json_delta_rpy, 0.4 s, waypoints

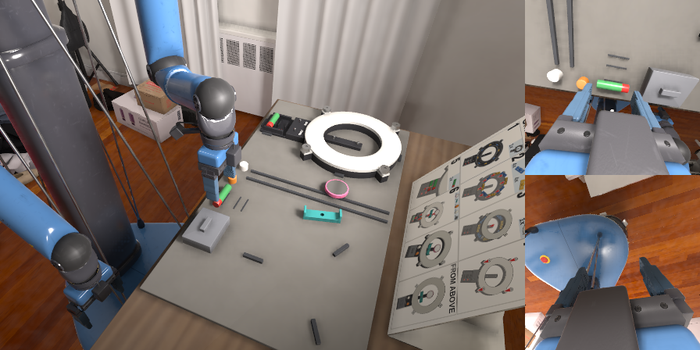R 136 -214 553, 0 0 -100, 0 -100 0, 94. L 318 65 818, 0 0 -100, 9 -100 0, 72. Base. Camera 658 -408 1393, -32 65 -69, 88 47 3

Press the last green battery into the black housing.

{"right": {"position": {"x": -0.2, "y": 0.4, "z": 0.1}}, "left": {"position": {"x": -0.5, "y": -0.8, "z": -4.1}, "rotation": {"roll": -0.4, "pitch": 0.0, "yaw": 0.0}}, "base": {"forward": -0.1, "left": 0.1, "turn_left": 0.0}}
